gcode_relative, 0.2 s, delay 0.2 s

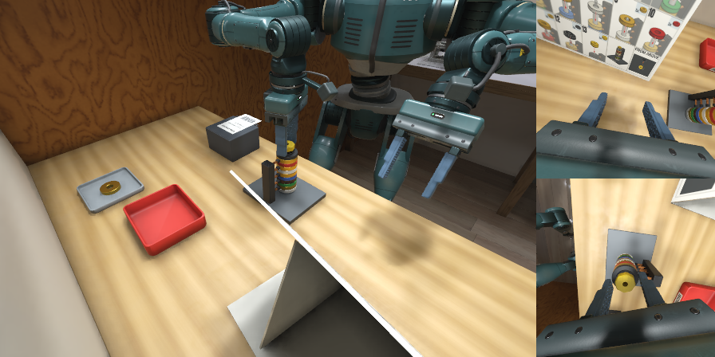R 512 -99 141, 0 0 -100, 100 1 0, 46. L 574 138 160, 54 -20 -82, -35 -94 0, 62. Base. Camera 981 94 443, -70 -36 -62, -44 90 -3

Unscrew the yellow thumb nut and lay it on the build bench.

T1 G91 G1 X0.0 Y0.0 Z-0.7 A0.0 B0.0 C0.0 S0.0
